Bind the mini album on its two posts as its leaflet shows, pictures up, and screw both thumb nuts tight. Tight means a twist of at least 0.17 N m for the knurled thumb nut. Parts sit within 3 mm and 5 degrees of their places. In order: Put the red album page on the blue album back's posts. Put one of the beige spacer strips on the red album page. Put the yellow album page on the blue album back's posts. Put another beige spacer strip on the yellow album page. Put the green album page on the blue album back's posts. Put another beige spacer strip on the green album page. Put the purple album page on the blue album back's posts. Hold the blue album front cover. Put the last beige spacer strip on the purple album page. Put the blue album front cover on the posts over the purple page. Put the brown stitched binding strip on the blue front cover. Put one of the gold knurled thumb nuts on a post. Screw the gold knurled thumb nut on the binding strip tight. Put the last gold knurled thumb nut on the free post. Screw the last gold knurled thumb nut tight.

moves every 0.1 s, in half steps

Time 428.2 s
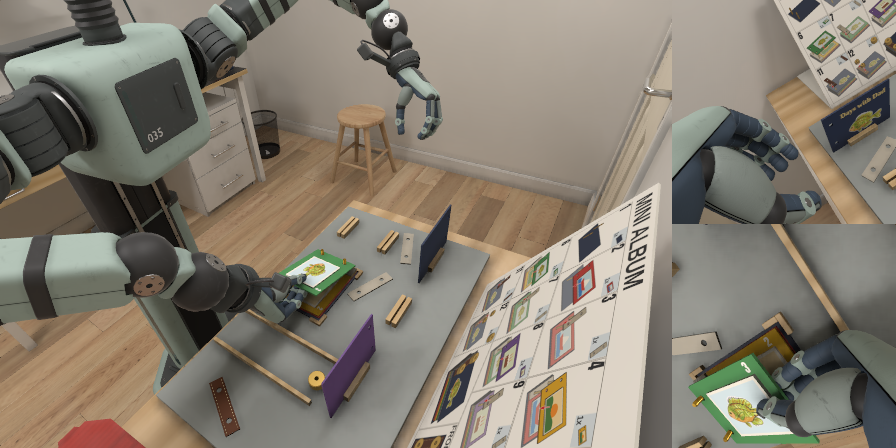C539 R476619357552525581494597475001t513533605i518546605m503546605r490544602e394555301 L530587422476591465417500556030t513482604i518440605m503440605r489439602e481524509

R499508498t500499500i500501500m500501500r500501500
R497506499498500501500
Rt500499500i500501500m500501500r500502500
Ri500501500m500501500
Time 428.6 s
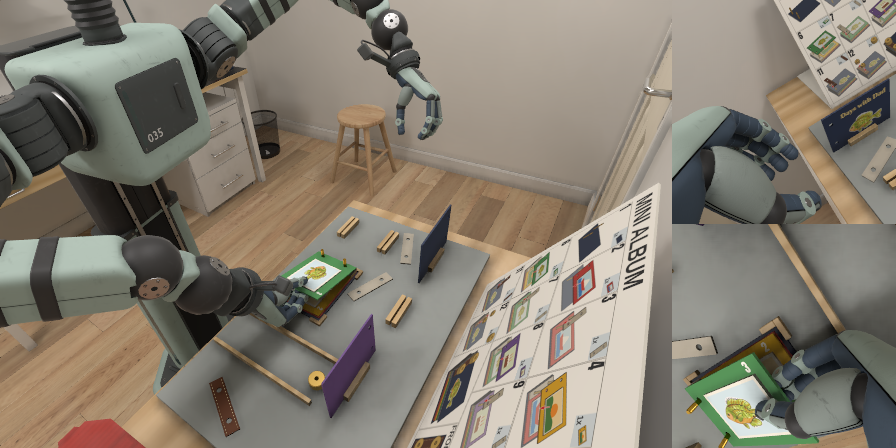C539 R476621356552526581493596474004t513531605i518548605m503547605r490546602e395555302 L530587422476591465417500556030t513482604i518440605m503440605r489439602e481524509

Rt500497500i500503500m500503500r500503500
Rt500496500i500504500m500504500r500504500
hold
hold
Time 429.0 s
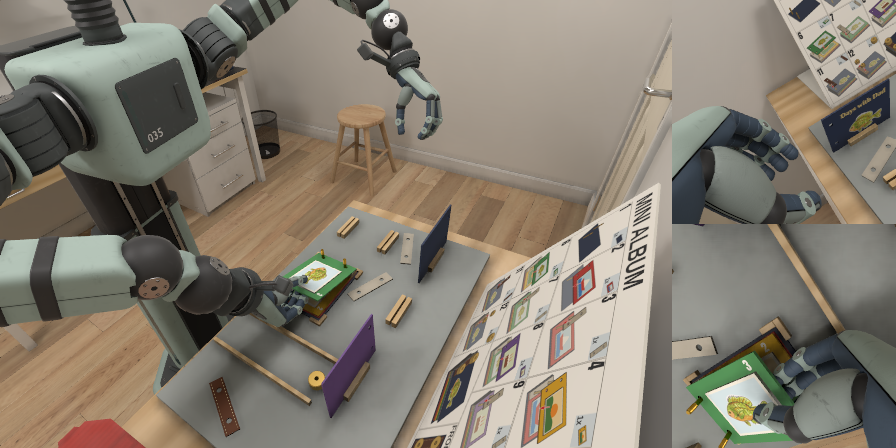C539 R476621356552526581493596474011t513527605i518552605m503551605r490549602e395555302 L530587422476591465417500556030t513482604i518440605m503440605r489439602e481524509

hold
hold
hold
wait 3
R498498501497500504500
